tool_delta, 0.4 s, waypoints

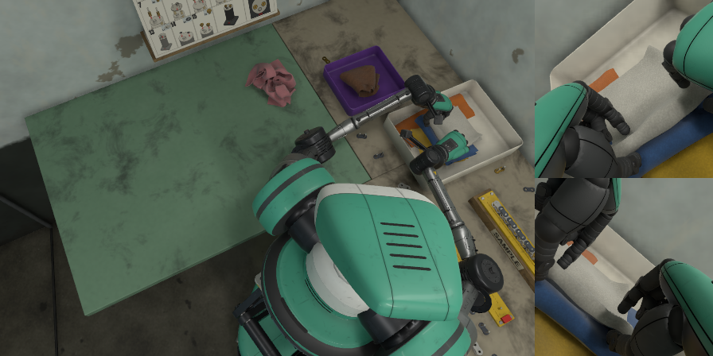R 574 1179 609, 37 89 26, 73 -45 51, 11, tips 15 28 124, 15 65 125, 6 44 74, -10 41 66, -22 40 59. L 533 1175 695, 5 100 -7, -95 2 -32, 12, tips 15 -28 124, 15 -66 125, 7 -44 74, -10 -40 66, -21 -39 59. Base. Camera 2042, 0 92 39, 100 0 0

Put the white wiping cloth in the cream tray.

R502498473500500500504t500497500i500503500m500499500r500499500l501499501 L503513477500500500503t500501500i500498500m500500500r500500500l500500500
